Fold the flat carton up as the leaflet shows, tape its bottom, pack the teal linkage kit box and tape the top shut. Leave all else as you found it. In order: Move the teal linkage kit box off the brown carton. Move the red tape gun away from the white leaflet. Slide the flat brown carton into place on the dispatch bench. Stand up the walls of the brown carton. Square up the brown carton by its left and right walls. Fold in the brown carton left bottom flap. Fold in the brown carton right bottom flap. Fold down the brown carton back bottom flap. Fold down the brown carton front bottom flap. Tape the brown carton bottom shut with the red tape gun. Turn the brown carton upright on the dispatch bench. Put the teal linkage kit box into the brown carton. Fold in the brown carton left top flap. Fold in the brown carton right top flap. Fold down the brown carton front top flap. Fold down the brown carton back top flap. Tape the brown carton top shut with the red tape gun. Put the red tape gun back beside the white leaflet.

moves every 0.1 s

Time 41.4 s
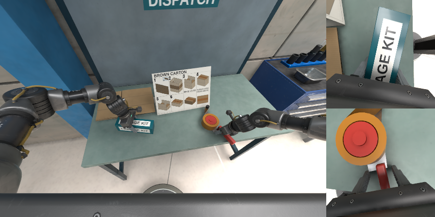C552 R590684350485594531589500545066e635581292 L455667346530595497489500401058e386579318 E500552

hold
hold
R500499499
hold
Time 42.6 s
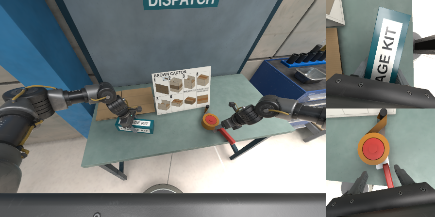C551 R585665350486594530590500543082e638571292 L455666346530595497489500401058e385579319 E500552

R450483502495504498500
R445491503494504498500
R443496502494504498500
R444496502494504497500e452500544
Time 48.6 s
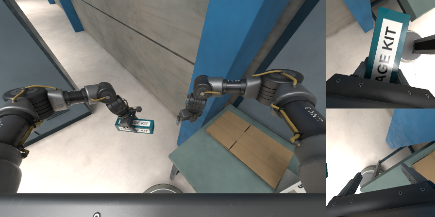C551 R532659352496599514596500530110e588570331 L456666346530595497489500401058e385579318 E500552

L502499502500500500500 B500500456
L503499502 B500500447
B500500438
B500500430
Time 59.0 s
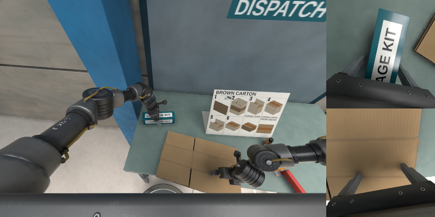C552 R576684285498599515600503494110e638588284 L490683371531595501505499400090e436589327 E500552

hold
L500486500
R503505498 L500471500500500500520
R503500498 L500455500
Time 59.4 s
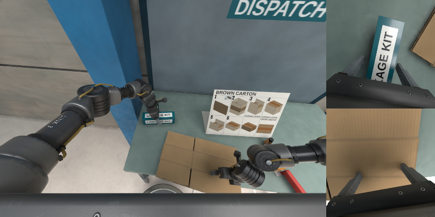C552 R576684285498599515600503494110e638588284 L490676371531595501505500400090e433586328 E500552

R503495498 L499450498500497500500
R502489499 L493457494500491500500
R500485502 L486471489500485500500
R498486509501500500500 L480486486500481500500
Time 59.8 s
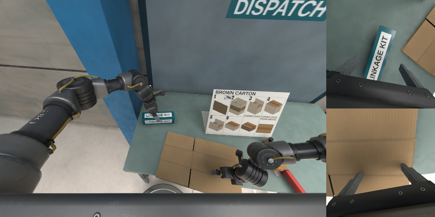C552 R576680284498599515600503494110e637586286 L486661369530595506518500402110e420578330 E500552

R497488517502500501500 L479494485500479500500
R497490522502501501500 L480498486500479500500
R499491524502501502500 L481499485500480500500
R498493526503500502500 L481499486500480500500
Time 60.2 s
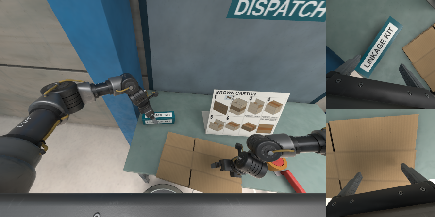C552 R575676293496598517600505493110e637582288 L478660363527595514545501411110e408581327 E500552

R498495528503500502500e501491504 L480499485500480500500
R496496529503500502500e499492506 L480499485500480500500
R496497530503500502500e498493506 L479500485500479500500
R497497530503500502500e499495504 L480501486500480500500
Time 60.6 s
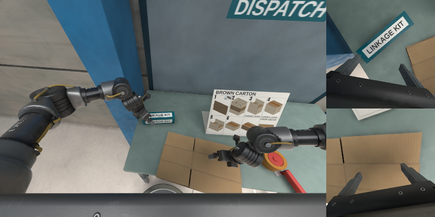C552 R574675303494598521600508494110e637579290 L472660358523595521565501424110e400583324 E500552

R498497530504500502500e499494504 L480502485500480501500
R498496530504500502500e499495503 L480504485500480501500
R497496529503500502500 L480508485500479501500e491503495
R496497529503501502500 L479513485500479500500e490502495
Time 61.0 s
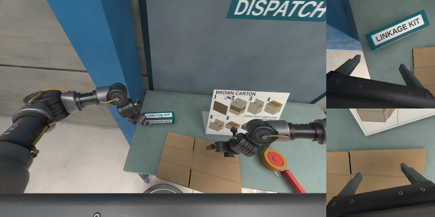C551 R573674316491596525599511494110e636578292 L463662352515595527585502448110e394585321 E500552

R496497530503501502500 L479516484500480500500e492504495
R497497530503500502500 L479517484500480500500e493507494
R498496528503500502500 L480518484500480501500e497506496
R498497523503500502500 L480518484500480501500e497503497
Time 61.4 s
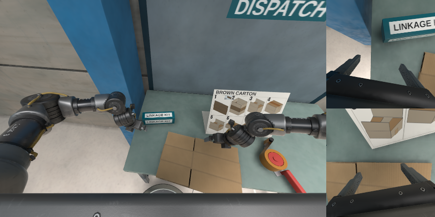C552 R572672327489595529599514494110e635576294 L455668346506595530596502473110e392587319 E500552

R498498519 L481516485500481501500e496504497
R499499515502500501500 L483514487500483500500e497506496
R498498514502500501500 L487511491500487500500
R499498509 L492506495500493500500
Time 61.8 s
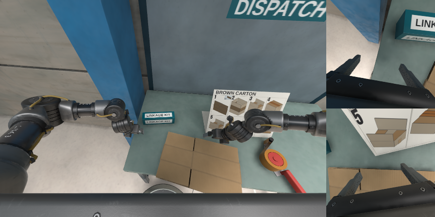C552 R571672333487594532599515494110e634576295 L449673341500595531600502493110e391589317 E500552

L497502498
hold
hold
hold
hold
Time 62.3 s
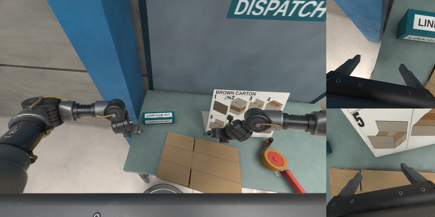C552 R571671333487594532599515494110e634576296 L448674341500595531600502494110e390589317 E500552

R500501500 L499500500
hold
R501501499
hold
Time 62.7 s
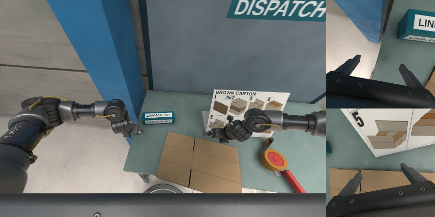C552 R571672333487594532599515494110e634576295 L448674341500595531600502494110e390589317 E500552

hold
hold
B496500495
B486500481
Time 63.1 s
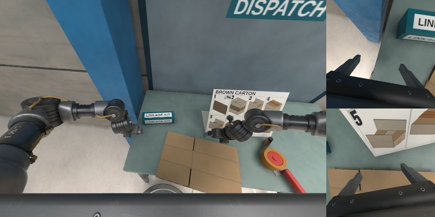C552 R572672333487594531599515494110e634576296 L448674340500595531600502494110e390589316 E500552

L501499499 B473501463
B462502447
R503498494 B456502440
L502497497 B458502444
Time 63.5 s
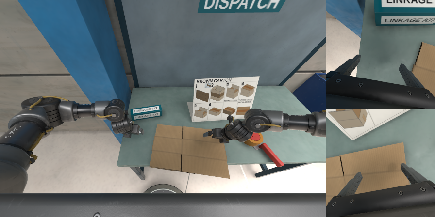C551 R571672333487594532599516494110e632576301 L448673341500595531600502494110e387589318 E500552

B466501455
B478501471
R496501506 L496504505
R497501505 L497503503
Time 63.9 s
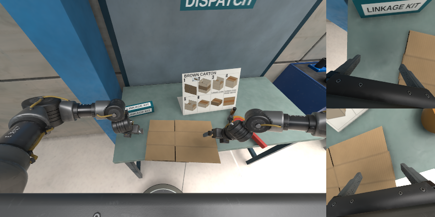C551 R571672334487594532599516494110e635576296 L448673342500595531600502494110e391589318 E500552

hold
hold
hold
hold
